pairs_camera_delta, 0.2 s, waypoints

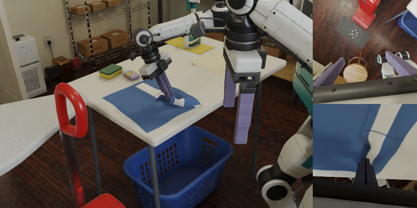R 53 -28 1310, 40 81 43, 60 -59 55, 2. L 167 31 725, 3 86 52, 2 -52 86, 128. Camera 687, -3 -86 -51

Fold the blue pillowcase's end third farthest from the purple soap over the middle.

R: position x=+0 y=+8 z=-7 rotation rx=+13.1 ry=-6.0 rz=+0.3 grip=-2
